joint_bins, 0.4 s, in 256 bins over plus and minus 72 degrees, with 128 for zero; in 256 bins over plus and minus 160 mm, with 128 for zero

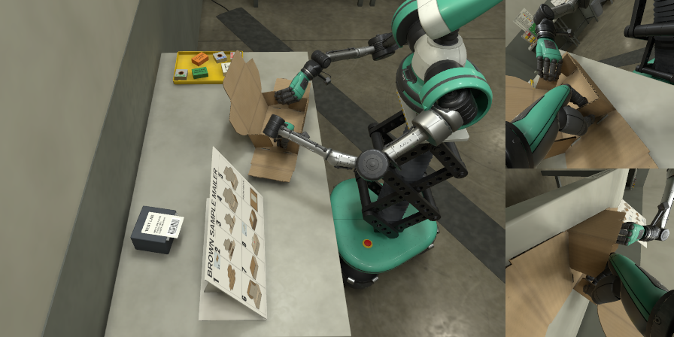R joints 9 39 -21 118 42 -46 -75, 512 -149 45, 81 -11 -58, 7 99 -10, 0, tips 14 40 124, 20 52 125, 2 49 125, -13 47 121, -27 49 109. L joints 58 26 -52 70 90 -89 -78, 500 83 27, -1 -1 -100, 36 93 -1, 0, tips 14 -45 121, 22 -54 127, 8 -58 128, -12 -43 119, -27 -49 109. Torso joints 291. Base. Camera 618 1160 1208, 0 -63 -77, -100 0 0

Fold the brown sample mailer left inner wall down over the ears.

124 125 127 129 119 133 128 1 128 128 128 128 128 128 128 128 128 128 128 128 128 128 128 128 128 128 128 128 128 128 0 128 128 128 128 128 128 128 128 128 128 128 128 128 128 128 128 128 128 128
